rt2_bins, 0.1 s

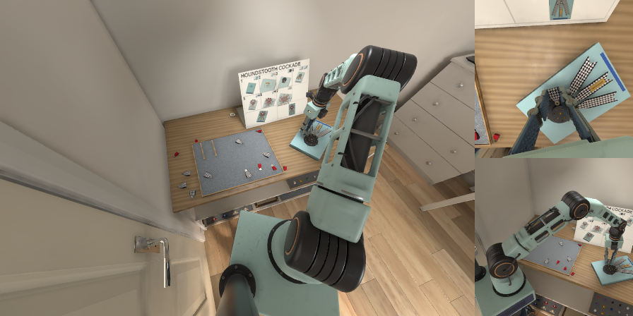R 645 -89 61, 1 -1 -100, 70 -72 2, 25. Base. Camera -14 150 731, 50 11 -86, 22 -98 0

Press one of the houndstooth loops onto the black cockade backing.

0 128 128 127 128 128 128 255 128 128 128
